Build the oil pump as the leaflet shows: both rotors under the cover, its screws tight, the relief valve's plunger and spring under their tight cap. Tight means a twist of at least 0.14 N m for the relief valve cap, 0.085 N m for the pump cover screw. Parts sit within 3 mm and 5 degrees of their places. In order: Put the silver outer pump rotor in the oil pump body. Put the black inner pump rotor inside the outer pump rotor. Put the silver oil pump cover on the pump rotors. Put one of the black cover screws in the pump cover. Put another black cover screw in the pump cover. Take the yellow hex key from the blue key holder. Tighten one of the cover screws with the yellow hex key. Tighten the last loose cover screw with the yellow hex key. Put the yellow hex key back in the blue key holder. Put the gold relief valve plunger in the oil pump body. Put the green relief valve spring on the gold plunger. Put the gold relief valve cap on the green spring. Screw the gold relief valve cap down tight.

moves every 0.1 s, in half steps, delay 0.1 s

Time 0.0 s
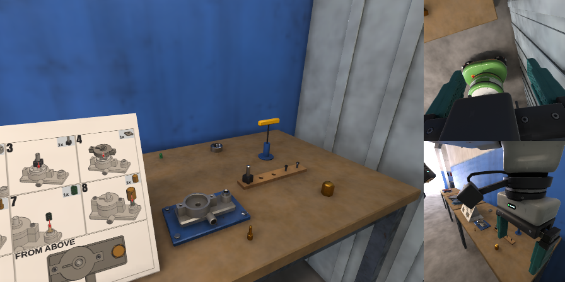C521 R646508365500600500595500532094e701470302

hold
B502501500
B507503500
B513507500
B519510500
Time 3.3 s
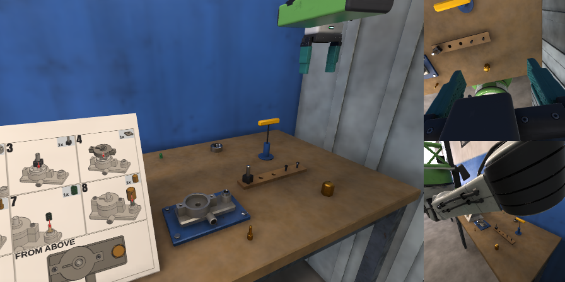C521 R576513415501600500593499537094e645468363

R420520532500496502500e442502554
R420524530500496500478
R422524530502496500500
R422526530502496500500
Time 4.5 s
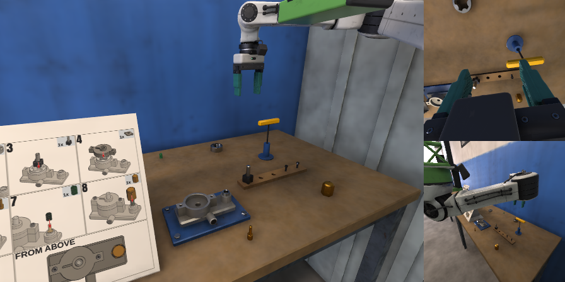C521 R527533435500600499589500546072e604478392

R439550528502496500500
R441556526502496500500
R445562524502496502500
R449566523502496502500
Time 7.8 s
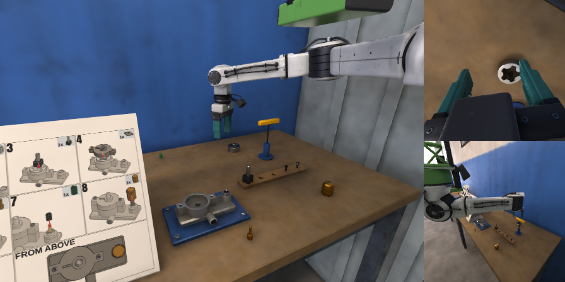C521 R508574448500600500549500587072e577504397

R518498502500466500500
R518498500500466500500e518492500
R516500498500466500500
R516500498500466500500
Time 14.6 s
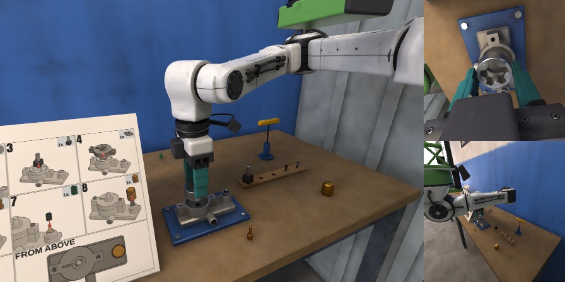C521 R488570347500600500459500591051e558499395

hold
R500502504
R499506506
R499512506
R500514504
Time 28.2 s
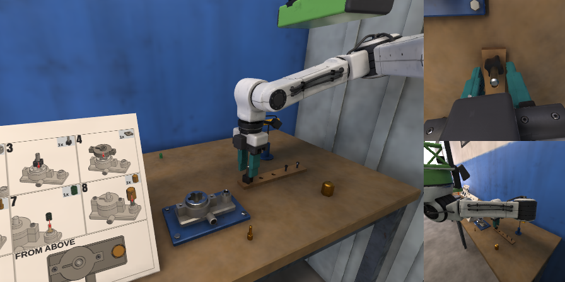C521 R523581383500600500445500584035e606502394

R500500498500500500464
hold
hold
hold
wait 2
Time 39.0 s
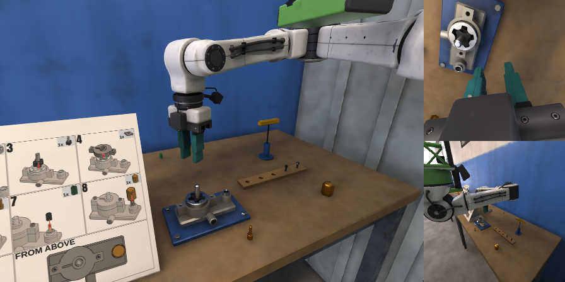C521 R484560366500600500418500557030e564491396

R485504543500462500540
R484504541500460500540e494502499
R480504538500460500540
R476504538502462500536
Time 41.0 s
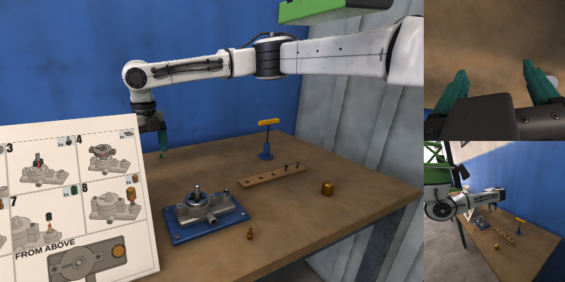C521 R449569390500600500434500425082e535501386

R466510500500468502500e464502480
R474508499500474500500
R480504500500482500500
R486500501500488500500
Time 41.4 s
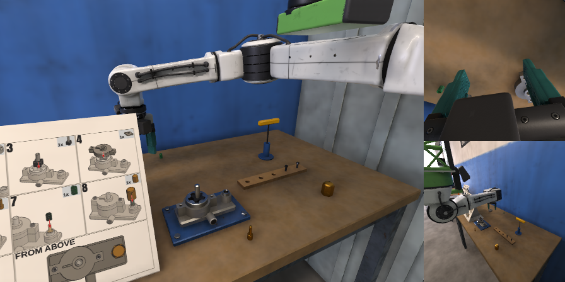C521 R442571390500600500452500412082e527503381

hold
hold
hold
B502504500
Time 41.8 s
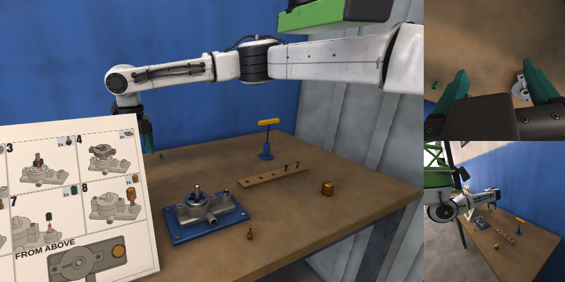C521 R441572390500600500456500410082e525503380

B505516500
B509530500
B512540500
B514545500
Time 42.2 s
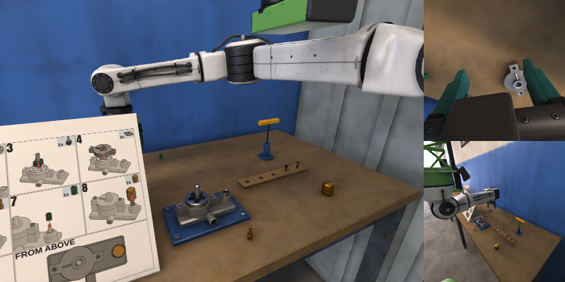C521 R430572389500600500456500410082e518503380

B514545499
B512538499
B508525500
B503511500
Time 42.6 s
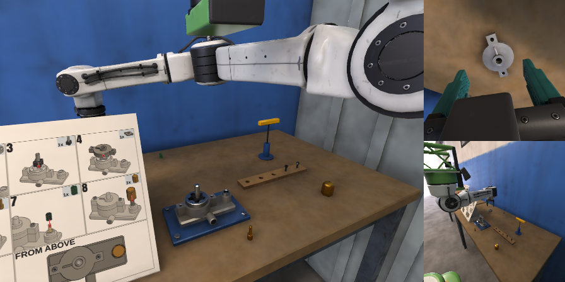C521 R412572389501600500455500411082e498503379

hold
hold
hold
hold
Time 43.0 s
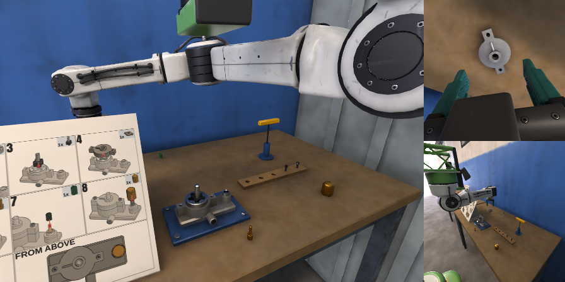C521 R411572389500600500455500411082e495503379

hold
R500510500500496500500e500498498
R502524498500492500500
R502540498500488500500
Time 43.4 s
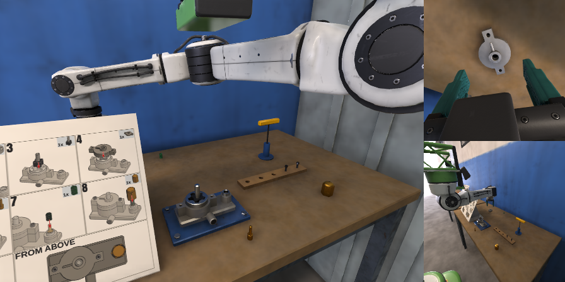C521 R411573389500600500457500410082e495503379

R504552498500486500500
R502550498500486500500
R502552498500490500500
R500546498500494500500
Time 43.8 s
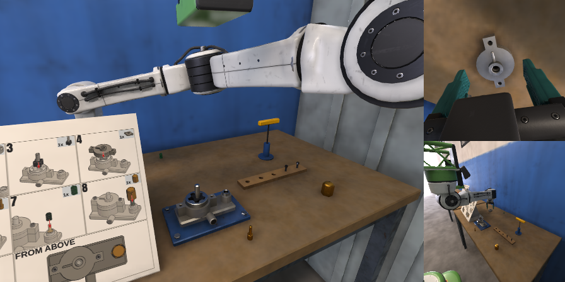C521 R411583389501600500466500406082e495508378

R500536500
R500524500e498506498
R502516500
hold
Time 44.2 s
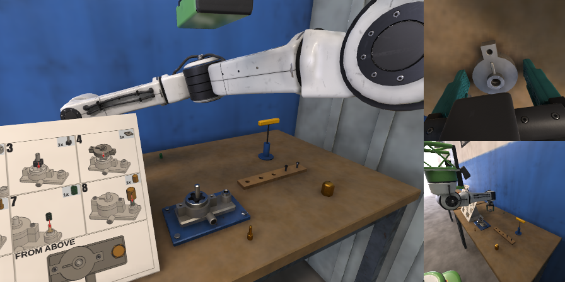C521 R412591389501600500467500405082e494513377

R500502500
R500500500500500500460
R500500500500500500460
R500500500500500500460
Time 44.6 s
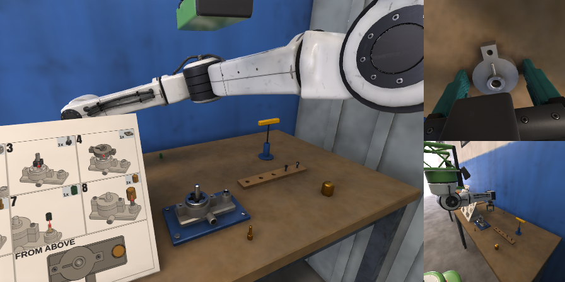C521 R412591389501600500467500405082e494513377

R500500500500500500460
R500500498500500500460
R500500500500500500490
R500498500500500500490
R500498500500500500490
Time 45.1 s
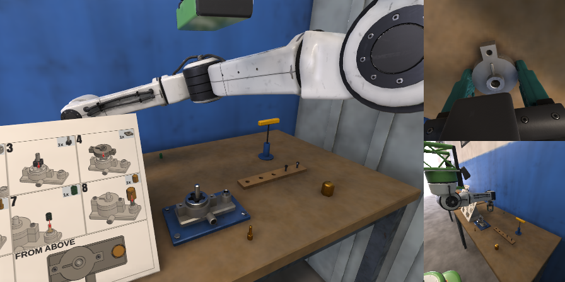C521 R411591389501600500467500405063e494513377

hold
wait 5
R502482500
R506464501500502500500
R510458501500514500500
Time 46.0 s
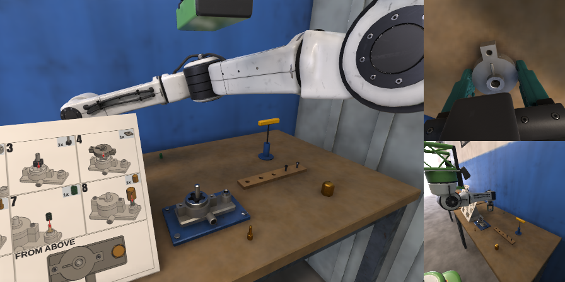C521 R412589389501600500467500406063e494512377

R512460501500528500500
R512466499500534500500
R514470501500536500500e517480514
R516472502500538500500
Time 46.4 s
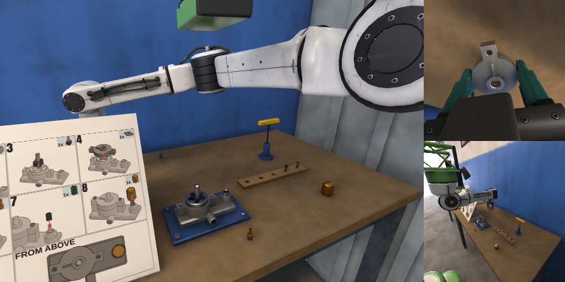C521 R414581389500600500449500414063e498508380

R518472502500538500500
R518476500500538500500
R518476500500538500500e519480512
R520478500500538500500
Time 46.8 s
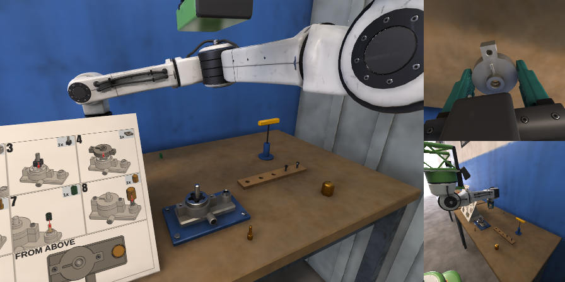C521 R418576389500600500427500432063e502505384

R522480500500538500500
R524484500500538498500
R526480501500538498500
R526484501500538500500
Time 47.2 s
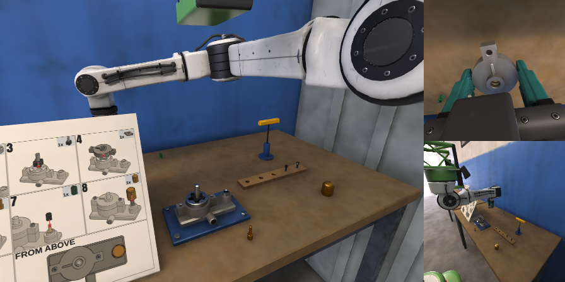C521 R423572389501600500411501455063e507502386

R526484501500538500500e527482515
R526484499500538500500
R528484499498538500500
R528486501498538500500
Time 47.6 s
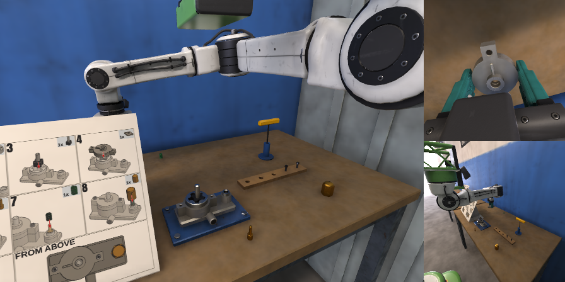C521 R428568389500600500402500482063e513499389

R528488501500538500500
R528490499500538500500e525488511
R528490499500538498500
R528492499500538498500
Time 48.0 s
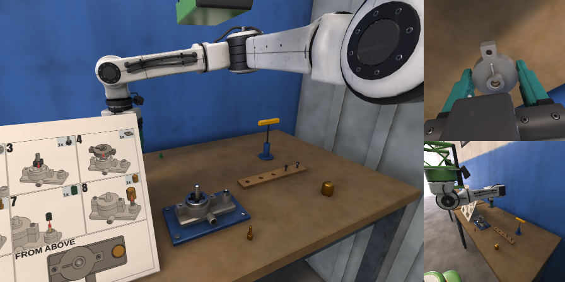C521 R434566389500600500401500511063e519497392

R530494497500536500500
R530490497500536500500e531488507
R528490497500538500500
R528492497500538500500
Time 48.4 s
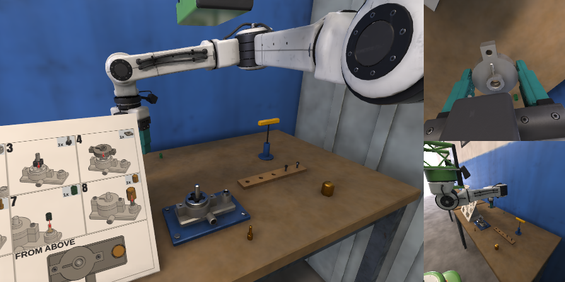C521 R441565389500600500407500538063e525495394

R530490497500538500500
R530496497500538500500
R528496497500538500500e526490505
R528496497498538498500
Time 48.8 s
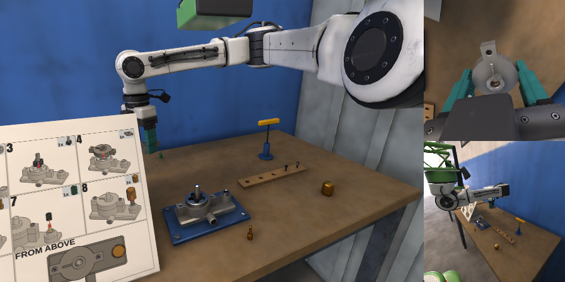C521 R447563389500600500422500563063e532494395

R530496497498538498500
R530496497500538500500
R528496497500536500500
R524498496500532500500
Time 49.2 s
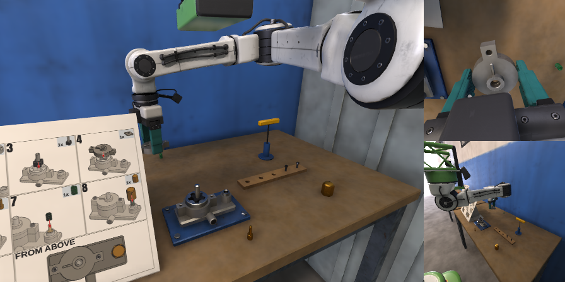C521 R453563388500600500443501582063e538493396

R520500498500524500500e518492502
R514500499500518500500
R510498499500512500500
hold
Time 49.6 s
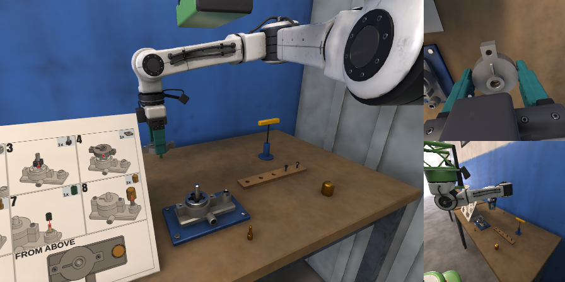C521 R457563388500600500457500590063e542492396

R502498498
hold
hold
hold
B494497500
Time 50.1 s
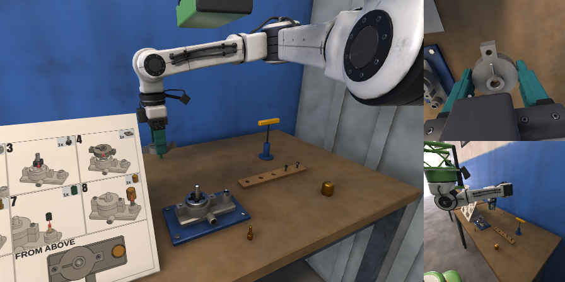C521 R458563387500600500459500591063e543492396

B483491500
B472485500
B463480500
B457476500
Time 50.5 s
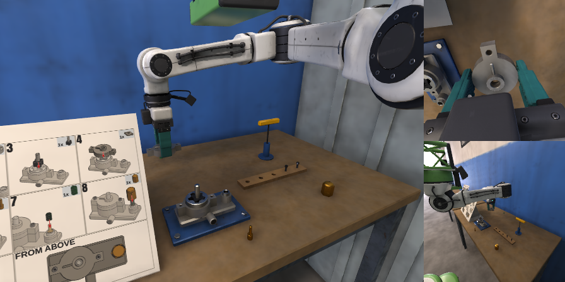C521 R464563382500600500458501591063e549492391

B453474500
B451473500
B453474500
B459477500
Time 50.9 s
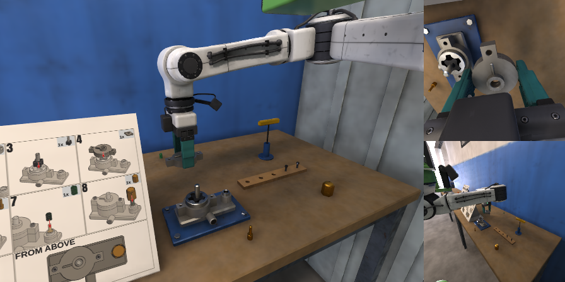C521 R481563366500600500458500591063e566492375

B467482501
B477488500
B489494500
hold
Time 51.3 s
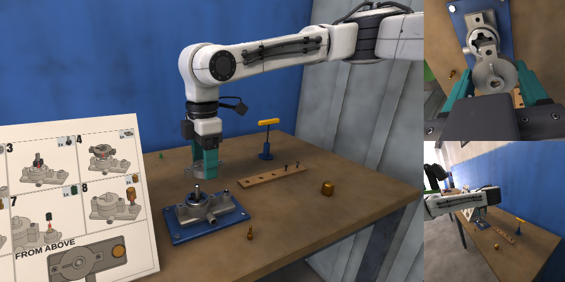C521 R493562354500600500458500591063e578492363

hold
hold
hold
hold
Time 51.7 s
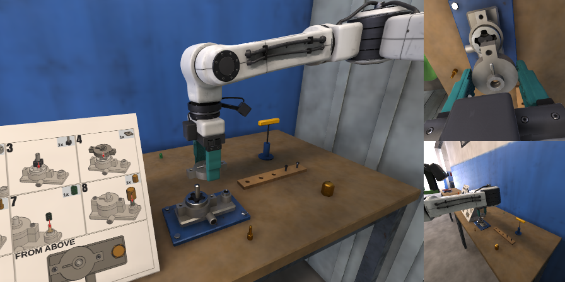C521 R494563353500600500458500591063e578492363

R494500495 B500500500
R489502489
R484504484
R478508482500500502500
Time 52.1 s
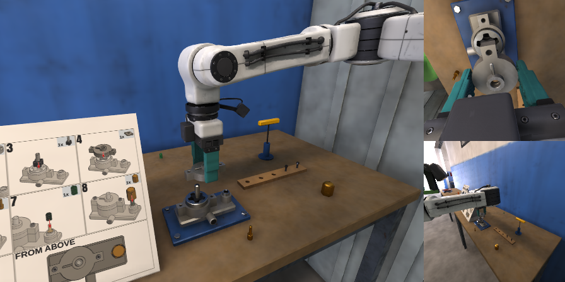C521 R492563352500600500458500591063e577492363

R478514480
R482518482
R487520489
R493518493
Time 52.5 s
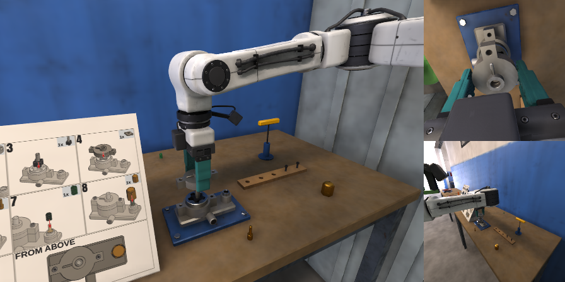C521 R488566348500600500458500591063e573495362

R496514498
R498508500
R500504500
hold
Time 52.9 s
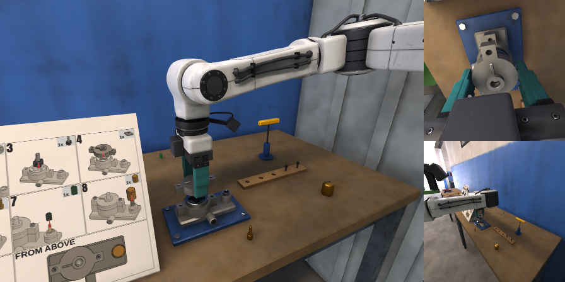C521 R487569348499600499458500591063e572497362

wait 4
R502500498
hold
hold
hold
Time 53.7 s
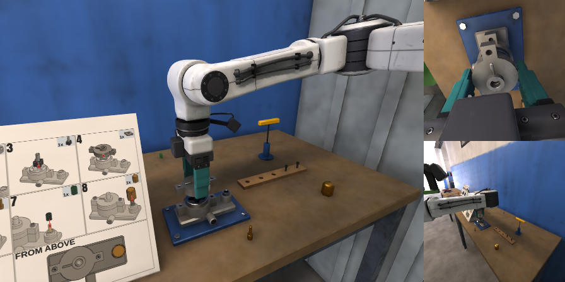C521 R487569348499600499458500591063e572497362

hold
R500500502
hold
R500500502500502500500
R500502500
R500504500
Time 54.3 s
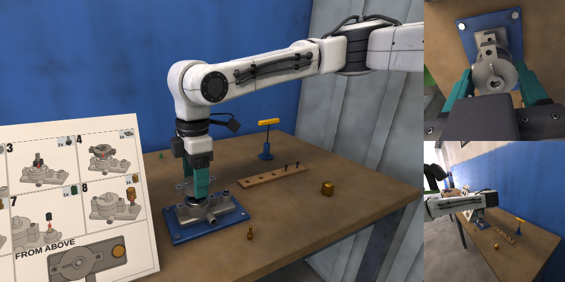C521 R487570348499600499459500591063e572497362

R500506500
R500506500
R500506500
R500508500e498498500
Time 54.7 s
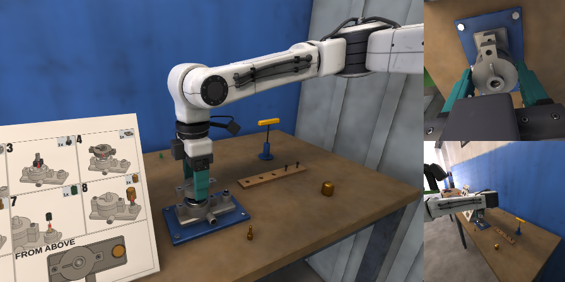C521 R487571348499600499459500591063e572498362

R500508500
R500506500
R500508500
R498508500
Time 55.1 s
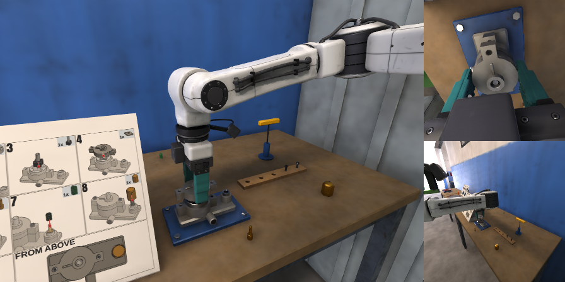C521 R487573348499600499459500591063e571498362

R500508500
R500506500
R500506500
R500504500
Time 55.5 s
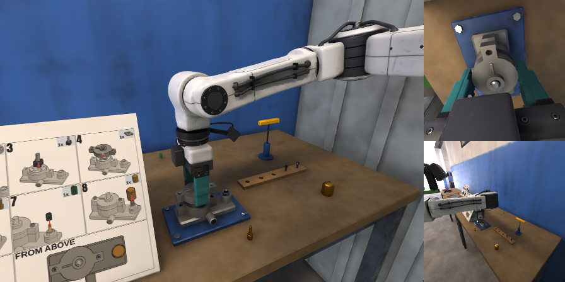C521 R487575348499600499459500591063e571500362

R500502500
R500502500
hold
hold
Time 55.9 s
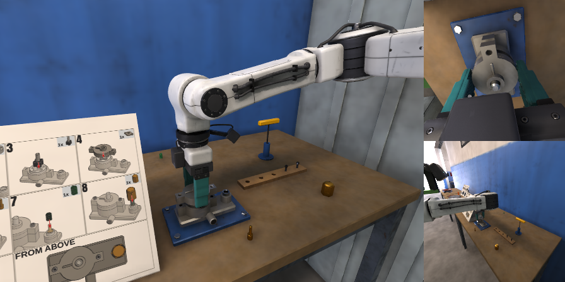C521 R487576348499600499459500591063e571500362

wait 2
R500500498500498500500
hold
R500502500
R500504500
R500504500
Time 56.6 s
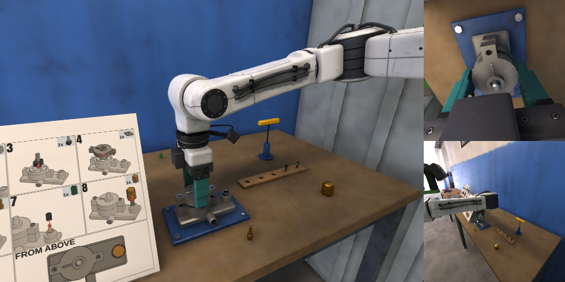C521 R487576348499600499458500591063e571501362

R500504500
R500504500
R500504500
R500504500
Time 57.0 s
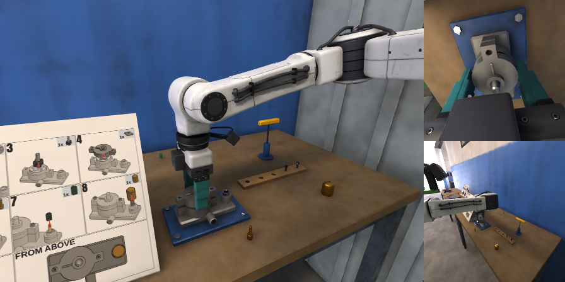C521 R487577348499600499458500591063e571501362

R500504500
R500504500
R500504500
hold
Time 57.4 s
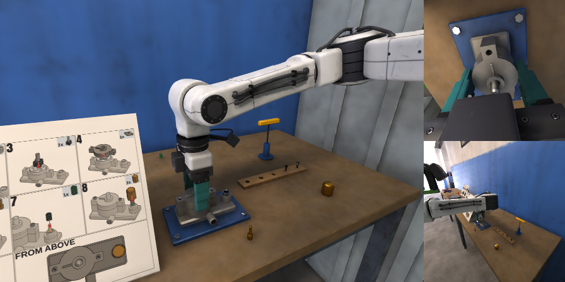C521 R487578348499600499458500591063e571502362

R500504498
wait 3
R500502498
hold
R500500498
hold
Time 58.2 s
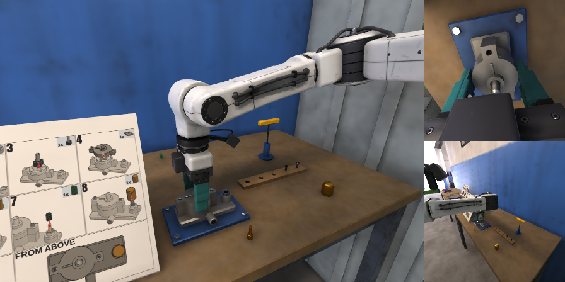C521 R487578348499600500458500591063e571502362

hold
R500502498500500500514
R500502498500500500512
hold
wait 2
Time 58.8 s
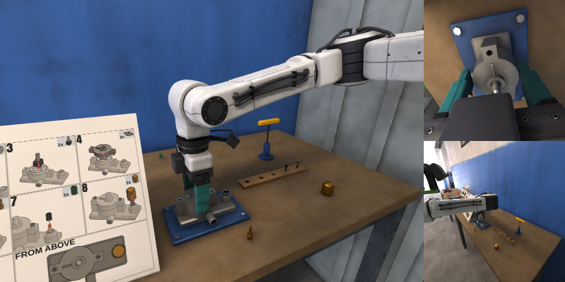C521 R487579347499600500458500591074e571502362

R500498502
hold
hold
hold
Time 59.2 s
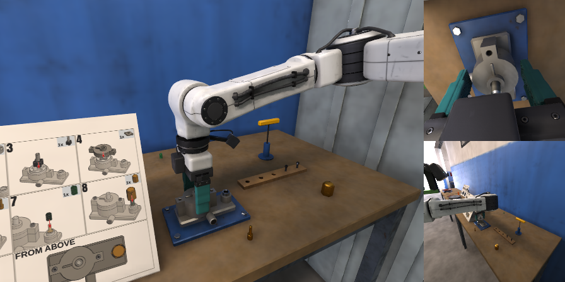C521 R487578348499600500458500591075e571502362

R504482500
R510462505e510472503
R526450517
R543448531500500498500
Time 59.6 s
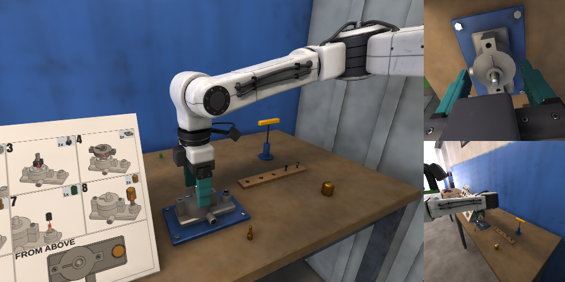C521 R489573349499600500458500591075e572500362

R558458542
R565472549e568476503
R569486553
R569492553
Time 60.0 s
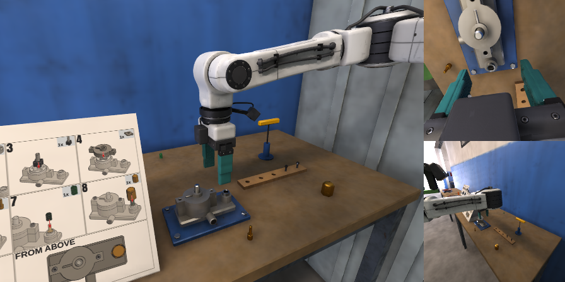C521 R501565358500600500458500591075e584493363

R571496554
R571498554500500500460e565492493
R571500554500500500460
R573500554500500498460
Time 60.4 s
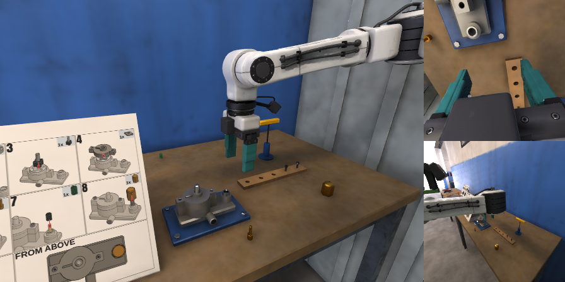C521 R516565369500600500458500591075e599492362

R573504554500500498460
R571506554500500500466e554500486
R571510554
R569512551
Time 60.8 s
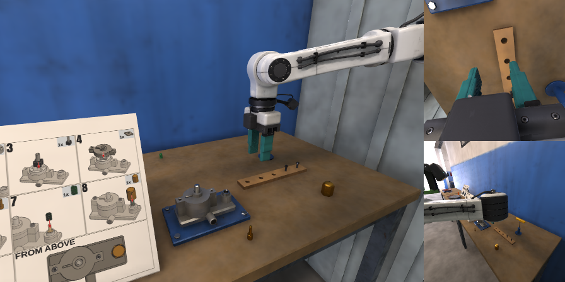C521 R532566381500600500458500591040e612492359

R569516549e542506486
R569522551
R567530549
R562540543
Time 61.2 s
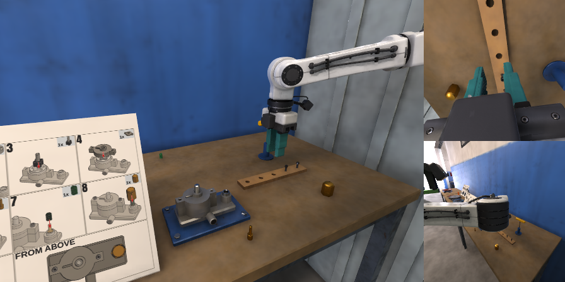C521 R546570392500600500458500591028e622494356

R549540531e523520490
R536538522
R521532512
R514522505
